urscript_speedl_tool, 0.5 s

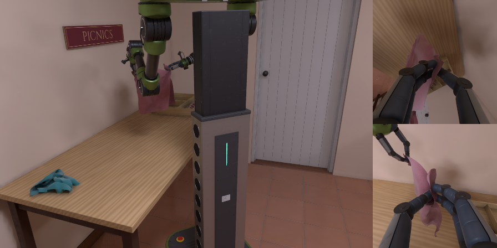R -133 302 1998, -92 34 22, 18 -13 97, 0, tips 0 -8 144, 12 3 147, -12 2 147. L -358 311 1920, 1 92 39, -60 -30 74, 0, tips 0 5 146, 12 -4 147, -12 -6 148. Base. Camera 726, -1 34 94, 100 3 0

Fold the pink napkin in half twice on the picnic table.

speedl(in_tool([-0.001, 0.001, 0.001, 0.02, 0.00, 0.05]), a=5) # right
rq_move(255) # right
set_thumb([0.000, 0.000, 0.000]) # right
set_index([0.000, 0.000, 0.000]) # right
set_middle([0.000, 0.000, 0.000]) # right
speedl(in_tool([0.002, 0.005, -0.007, -0.01, 0.03, 0.00]), a=5) # left
rq_move(255) # left
set_thumb([0.000, 0.000, 0.000]) # left
set_index([0.000, 0.000, 0.000]) # left
set_middle([0.000, 0.000, 0.000]) # left
set_base([0.000, 0.000, 0.000])
